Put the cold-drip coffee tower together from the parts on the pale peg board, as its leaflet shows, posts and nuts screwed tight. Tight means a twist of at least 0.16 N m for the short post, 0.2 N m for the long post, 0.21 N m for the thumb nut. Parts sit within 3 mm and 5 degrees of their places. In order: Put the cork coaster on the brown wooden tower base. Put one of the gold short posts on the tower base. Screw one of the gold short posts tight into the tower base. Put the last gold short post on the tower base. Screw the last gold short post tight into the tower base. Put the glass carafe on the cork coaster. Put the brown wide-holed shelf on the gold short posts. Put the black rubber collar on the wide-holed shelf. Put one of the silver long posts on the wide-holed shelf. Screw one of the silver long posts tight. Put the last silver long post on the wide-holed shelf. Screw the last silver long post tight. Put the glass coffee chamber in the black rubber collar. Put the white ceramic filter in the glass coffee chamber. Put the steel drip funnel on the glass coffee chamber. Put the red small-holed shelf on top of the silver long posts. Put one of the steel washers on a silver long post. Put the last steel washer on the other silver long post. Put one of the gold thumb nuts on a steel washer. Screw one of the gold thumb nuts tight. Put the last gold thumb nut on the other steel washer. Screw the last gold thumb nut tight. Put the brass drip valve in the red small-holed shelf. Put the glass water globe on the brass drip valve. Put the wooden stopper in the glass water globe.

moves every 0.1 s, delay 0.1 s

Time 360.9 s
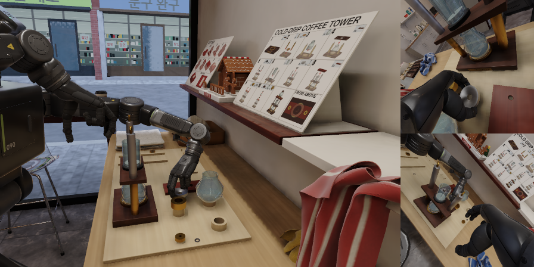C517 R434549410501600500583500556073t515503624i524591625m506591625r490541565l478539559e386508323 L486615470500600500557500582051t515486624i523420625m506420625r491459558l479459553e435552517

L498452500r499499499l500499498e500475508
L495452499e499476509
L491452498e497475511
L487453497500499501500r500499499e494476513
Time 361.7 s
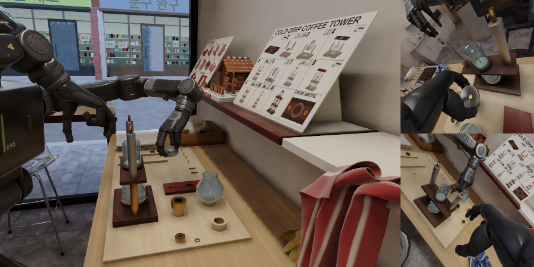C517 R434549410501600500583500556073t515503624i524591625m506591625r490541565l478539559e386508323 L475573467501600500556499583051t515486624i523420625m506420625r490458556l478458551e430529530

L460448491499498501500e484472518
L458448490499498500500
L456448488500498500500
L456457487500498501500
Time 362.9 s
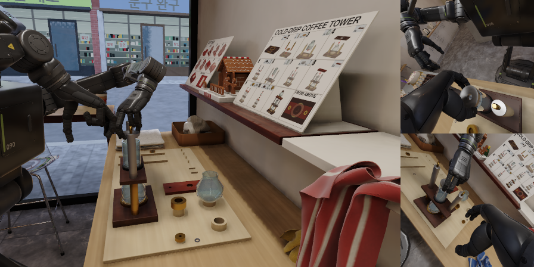C517 R434549410501600500583500556073t515503624i524591625m506591625r490541565l478539559e386508323 L447561459500600500552500586051t515486624i523420625m506420625r490458556l478458551e421520542

hold
hold
hold
L499504500499500500500
L499508500
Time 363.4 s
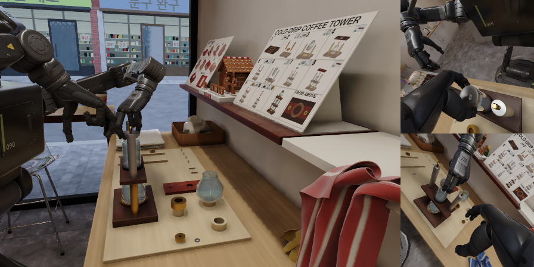C517 R435549410501600500583500556073t515503624i524591625m506591625r490541565l478539559e386508323 L447562459500600500552500586051t515486624i523420625m506420625r490458556l478458551e421521542

L499509500
L499508501
L499506501
L499504501
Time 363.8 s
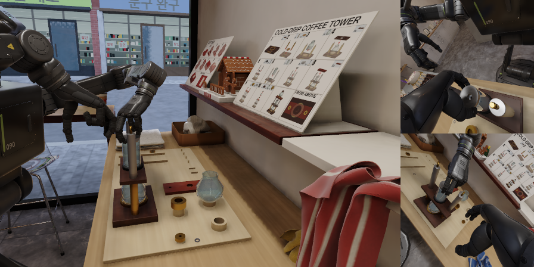C517 R435549410501600500583500556073t515503624i524591625m506591625r490541565l478539559e386508323 L447566459500600499552501586051t515486624i523420625m506420625r490458556l478458551e422523543

Le499499501
hold
hold
hold
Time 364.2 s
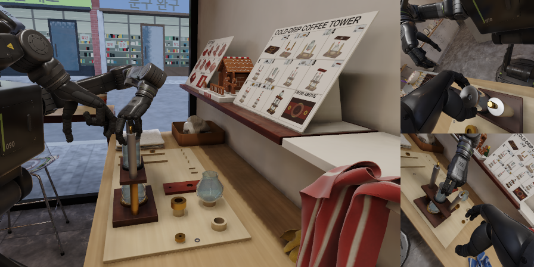C517 R434549410501600500583500556073t515503624i524591625m506591625r490541565l478539559e386508323 L447566459500600499552501586051t515486624i523420625m506420625r490458556l478458551e422523543

Lt500492500i500504500m500504500
Lt500499500i500500501m500501500
Lt500501500i500499500m500499500
Lt500501500i500498500m500498500
Lt500502500m500498500
Lt500503500i500497500m500497500
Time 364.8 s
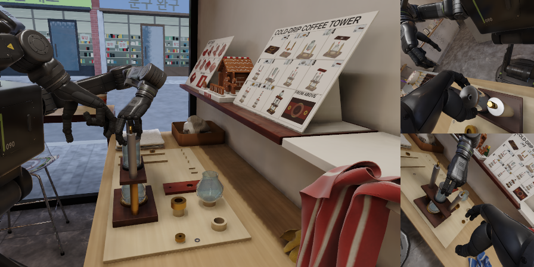C517 R435549410501600500583500556073t515503624i524591625m506591625r490541565l478539559e386508323 L447567459500600499552501586055t515488625i524418626m506418625r490458556l478458551e422523543

Lt500508500i500493500m500493500r500500503l500501503
Lr500501504
Lt500504500r500503504l501502506
Lr500501505l500501503
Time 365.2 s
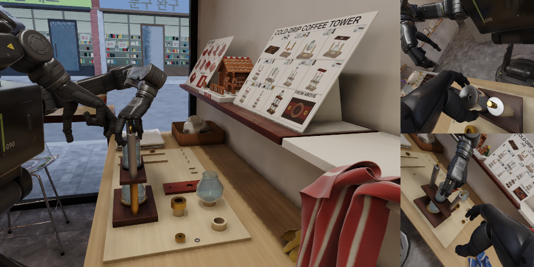C517 R435549410501600500583500556073t515503624i524591625m506591625r490541565l478539559e386508323 L447567459500600499552501586069t515495625i524411626m506411625r490459559l478459553e422523543

L499493500r500501504
L499483501r500499503l500500502
L498477501r500500502
L498478500r500500502e497489498
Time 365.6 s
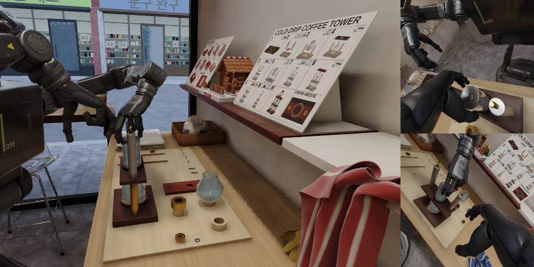C517 R435549410501600500583500556073t515503624i524591625m506591625r490541565l478539559e386508323 L447562459500600499552501586070t515496625i524411626m506411625r490460564l478460557e421521542

L499484500l500500502e497489498
L499491500e499496499
L499495500l501500501e500500500
Le500500500
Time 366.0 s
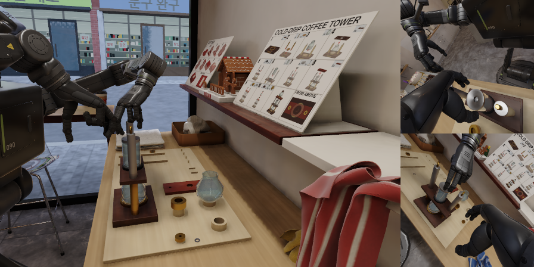C517 R435549410501600500583500556073t515503624i524591625m506591625r490541565l478539559e386508323 L447557459500600499552501586070t515496625i524411626m506411625r490460566l478461559e421519542

hold
hold
hold
hold
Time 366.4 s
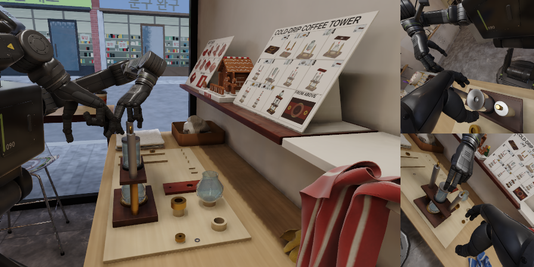C517 R435549410501600500583500556073t515503624i524591625m506591625r490541565l478539559e386508323 L447557459500600499552501586070t515496625i524411626m506411625r490460566l479461559e421518542

L499484502500499500500
L502471504500498500500t500503500i500497500m500496500
L514475514500492500500t500509500i500491500m500491500
L528492524500486500500t500513499i500488500m500487500e494500509
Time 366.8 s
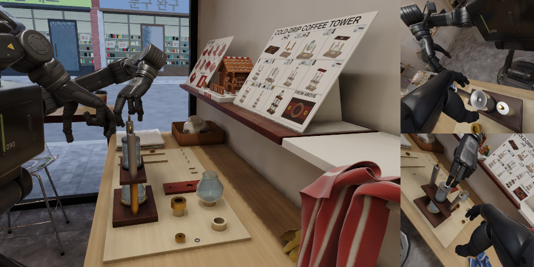C517 R434549410501600500583500556073t515503624i524591625m506591625r490541565l478539559e386508323 L450549462500600499547501588078t515499625i524407626m506407626r490460566l479461559e420516542

L537515530500483500500e494507513
L539534531500482500500i500496499
L538542531500481500500t500502500
L538543531500481499500
